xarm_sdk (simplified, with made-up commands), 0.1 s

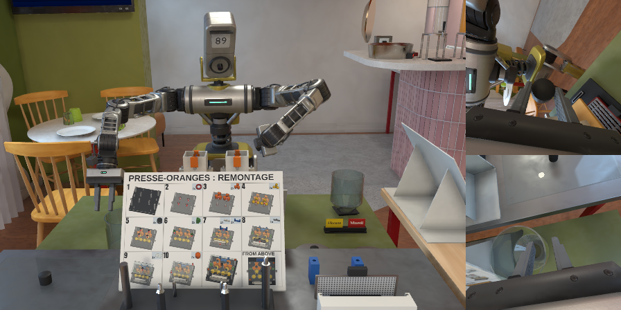R 697 -332 191, 53 0 -85, 0 -100 0, 31. L 306 175 270, -88 -18 -44, 40 22 -89, 41. Base. Camera 1909 117 762, -95 -3 -31, -3 100 -2
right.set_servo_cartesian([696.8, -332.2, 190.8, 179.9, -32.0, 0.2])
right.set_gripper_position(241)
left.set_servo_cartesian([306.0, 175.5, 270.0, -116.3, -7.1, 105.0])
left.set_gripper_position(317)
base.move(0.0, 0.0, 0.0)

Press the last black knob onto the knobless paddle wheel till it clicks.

right.set_servo_cartesian([696.6, -332.2, 190.4, 179.9, -32.0, 0.2])
left.set_servo_cartesian([298.0, 161.1, 262.2, -111.8, -6.9, 119.4])
left.set_gripper_position(248)
base.move(0.1, 0.0, 0.0)
